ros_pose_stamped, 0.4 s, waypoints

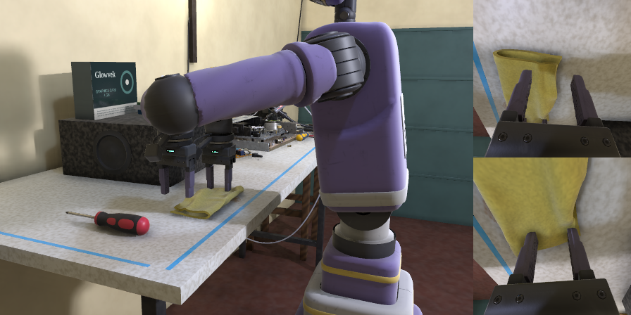R 336 -31 21, 0 0 -100, 100 -1 0, 34. L 355 126 51, 0 0 -100, 100 0 0, 45. Camera -61 814 298, 38 -90 -22, -92 -39 0
right_pose: {position: {x: 0.3362, y: -0.0306, z: 0.0208}, orientation: {x: -0.709, y: -0.705, z: 0.001, w: 0.002}}
right_gripper: {position: 0.0339}
left_pose: {position: {x: 0.3552, y: 0.1257, z: 0.0515}, orientation: {x: 0.706, y: 0.708, z: 0.000, w: 0.002}}
left_gripper: {position: 0.0452}

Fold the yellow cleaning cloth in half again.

right_pose: {position: {x: 0.3373, y: -0.0271, z: 0.0477}, orientation: {x: -0.706, y: -0.708, z: -0.002, w: 0.001}}
right_gripper: {position: 0.0341}
left_pose: {position: {x: 0.3553, y: 0.1258, z: 0.0515}, orientation: {x: 0.706, y: 0.708, z: 0.000, w: 0.002}}
